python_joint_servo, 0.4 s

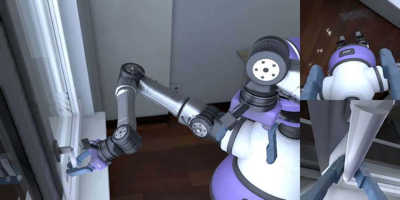R joints 3 102 5 131 -136 87 -91, 443 -521 1220, 59 -62 -51, -72 -69 1, 9. L joints 147 -5 -86 57 -37 115 -103, 299 -64 1483, 0 0 -100, 0 -100 0, 100. Torso joints 329. Camera 782 37 1950, -64 -47 -61, -59 81 -1
right.servo_j([0.045, 1.776, 0.080, 2.283, -2.367, 1.510, -1.581])
right.gripper.move(0.009)
left.servo_j([2.571, -0.085, -1.506, 1.000, -0.643, 2.007, -1.801])
left.gripper.move(0.100)
torso.move(0.329)

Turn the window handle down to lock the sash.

right.servo_j([-0.043, 1.790, 0.160, 2.284, -2.361, 1.447, -1.467])
right.gripper.move(0.000)
